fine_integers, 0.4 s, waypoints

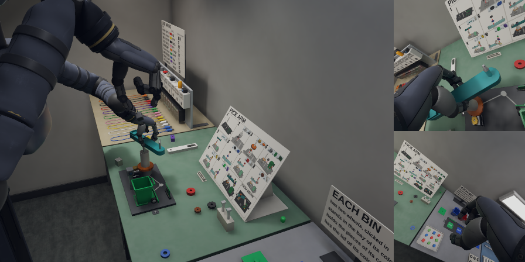R 421 -301 557, 0 0 -100, 98 19 0, 23, tips 14 21 124, 15 74 125, 6 43 74, -10 40 66, -21 39 59. L 432 199 182, 0 0 -100, -83 -56 0, 30, tips 15 -24 124, 23 -69 126, 6 -69 125, -10 -43 56, -22 -42 51. Base. Camera 426 -872 788, 17 87 -47, 98 -18 1
42053,-30071,55668,-19944,-24255,-28,2276,1448,2072,12414,1477,7363,12507,636,4333,7402,-983,3991,6572,-2107,3870,5926,43158,19931,18164,27709,-14690,7,3017,1477,-2385,12434,2342,-6895,12557,633,-6909,12504,-1046,-4266,5589,-2184,-4182,5094,0,0,0

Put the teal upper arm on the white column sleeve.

42063,-30044,55630,-19946,-24256,-29,2317,1457,2058,12415,1475,7332,12506,630,4368,7344,-991,4094,6518,-2078,3860,5923,43181,19885,17124,27606,-14887,28,1469,1727,-5131,11535,2216,-5394,12157,553,-5553,12003,-1062,-4235,5593,-2112,-4101,5155,3,3,-2
